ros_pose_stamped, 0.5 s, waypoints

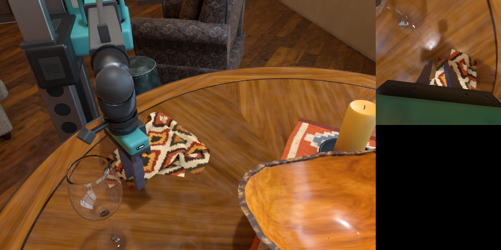R 110 -805 26, -1 1 -100, -46 89 2, 38. Camera 171 -1328 580, 12 78 -62, 98 -19 -5
pose: {position: {x: 0.1098, y: -0.8053, z: 0.0260}, orientation: {x: 0.239, y: -0.971, z: -0.007, w: 0.004}}
gripper: {position: 0.0378}

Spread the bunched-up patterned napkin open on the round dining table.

pose: {position: {x: 0.1094, y: -0.8052, z: 0.0114}, orientation: {x: 0.239, y: -0.971, z: -0.008, w: 0.005}}
